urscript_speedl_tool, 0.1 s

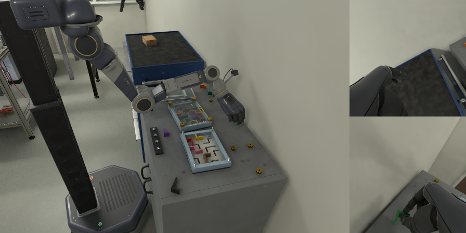R 279 601 773, 32 94 6, 46 -10 -88, 0, tips 15 39 124, 16 55 124, 7 45 64, -10 42 57, -22 42 51. L -233 260 1325, 0 100 0, -90 0 -45, 96, tips 15 12 123, 21 -106 124, 4 -106 125, -13 -107 122, -28 -104 102. Base. Camera 643, 0 60 80, 100 0 0

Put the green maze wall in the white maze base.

speedl(in_tool([0.000, 0.000, 0.000, 0.00, 0.00, 0.00]), a=5) # right
rq_move(255) # right
set_thumb([0.000, 0.000, 0.000]) # right
set_index([0.000, 0.000, 0.000]) # right
set_middle([0.000, 0.000, 0.000]) # right
set_ring([0.000, 0.000, 0.000]) # right
set_little([0.000, 0.000, 0.000]) # right
speedl(in_tool([0.000, 0.000, 0.000, 0.00, 0.00, 0.00]), a=5) # left
rq_move(0) # left
set_thumb([0.000, 0.000, 0.000]) # left
set_index([0.000, 0.000, 0.000]) # left
set_middle([0.000, 0.000, 0.000]) # left
set_ring([0.000, 0.000, 0.000]) # left
set_little([0.000, 0.000, 0.000]) # left
set_base([0.000, 0.000, 0.00])
